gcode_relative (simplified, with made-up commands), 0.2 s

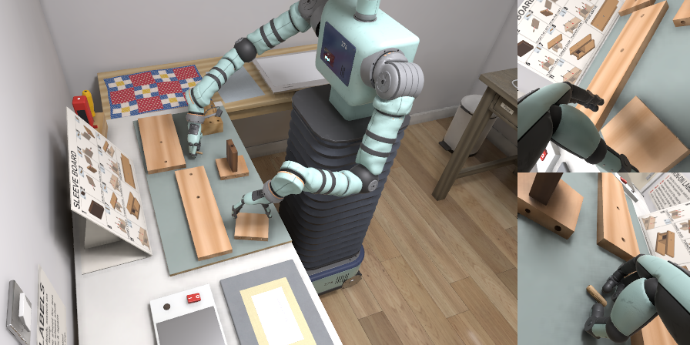R 519 -104 871, 0 0 -100, 52 85 0, 9, tips 14 24 90, 15 55 91, 5 36 62. L 449 282 942, 0 0 -100, -92 40 0, 81, tips 13 11 103, 18 -89 104, 4 -89 106. Base. Camera 746 980 1867, -29 -65 -70, -93 36 5

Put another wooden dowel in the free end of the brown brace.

T1 G91 G1 X0.4 Y-0.5 Z-1.3 A0.0 B0.0 C0.0 S9.4
